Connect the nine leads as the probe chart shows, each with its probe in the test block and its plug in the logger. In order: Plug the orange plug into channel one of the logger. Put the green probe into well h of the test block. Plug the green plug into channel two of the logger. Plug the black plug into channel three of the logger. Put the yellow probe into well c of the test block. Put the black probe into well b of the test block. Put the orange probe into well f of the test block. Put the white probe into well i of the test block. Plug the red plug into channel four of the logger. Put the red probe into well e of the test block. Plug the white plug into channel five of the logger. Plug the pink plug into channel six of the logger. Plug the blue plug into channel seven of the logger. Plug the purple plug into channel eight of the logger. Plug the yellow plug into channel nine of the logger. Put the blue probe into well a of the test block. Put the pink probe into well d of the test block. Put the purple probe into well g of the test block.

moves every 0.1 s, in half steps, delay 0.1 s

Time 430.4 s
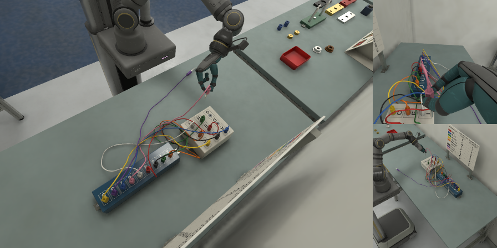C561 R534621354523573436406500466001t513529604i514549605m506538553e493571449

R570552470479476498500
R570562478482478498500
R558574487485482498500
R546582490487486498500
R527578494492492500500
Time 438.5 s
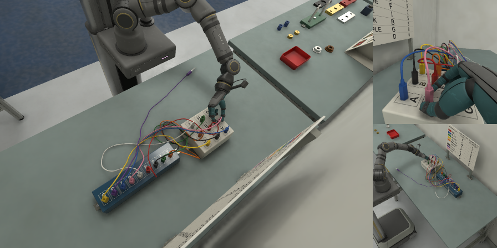C561 R549658350525568431415481451013t513521605i513557606m506537560e511597449

R477452537
R477450537
R480456532m500500501
R486466524
R492480512
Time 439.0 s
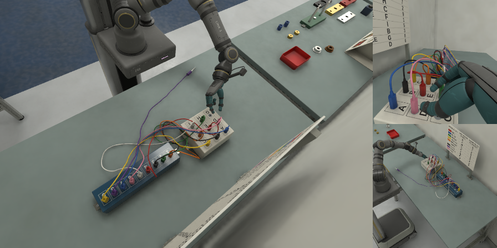C561 R545649358525567431415481451013t513522605i513557606m506537562e507588456

hold
R497496500
R499498499
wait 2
R492494512506504500500
R488490528513510499500i500499500
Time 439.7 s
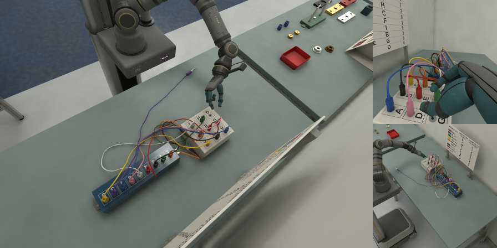C561 R545647359525568431415481451013t513522605i513557606m506537562e506587456

R480482552523518498500
R475478567530524497500
R473478577535526497500
R472482581535528497500
R472484578537530498500
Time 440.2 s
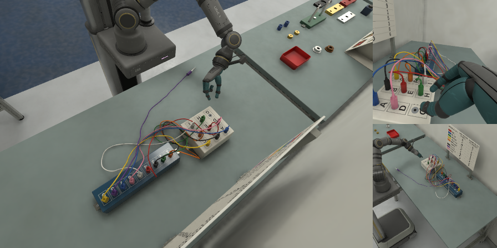C561 R541644371518578440409490461012t513522605i513557606m506537562e499578456

R473486577538530497500t500501500
R473488571538530497500
R472492567538530497500
R474496563540528499500
R475500561540528499500
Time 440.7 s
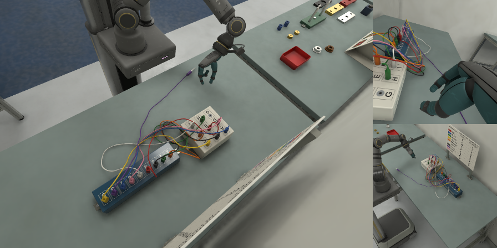C561 R535642387509591459402500479011t513523605i513557606m506537562e494573454

R479506560540526499500
R478510559540528499500
R479514560541526497500
R478518559541526497500
R480522557541526497500
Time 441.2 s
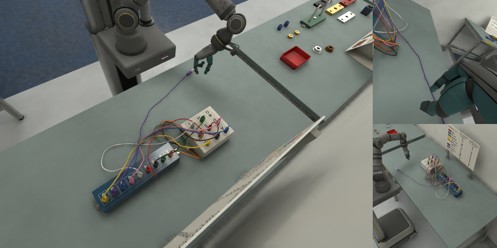C561 R530644400505599484400505498011t513523605i513557606m506537562e492571451

R480524554540526499500
R480526549540528499500
R480528546540526499500
R480530543541526497500
R480532540540526496500
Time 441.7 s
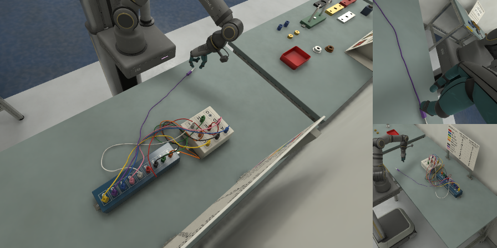C561 R527649412506599510402504518011t513523605i513557606m506537562e492571447

R482532536538526494500
R483532532537528493500
R485532528536526489500
R485530525536528486500
R485530522536528483500
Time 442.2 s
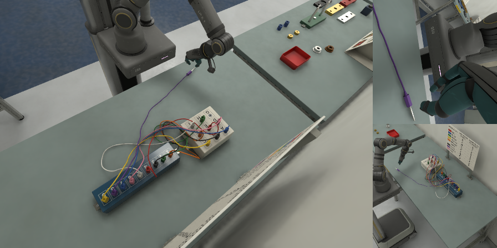C561 R524656420515593534407501537011t513523605i513557606m506537562e493571442

R485530519535528481500
R485534519535526481500
R485540519532526481500
R485552516532526481500
R485560514530526483500
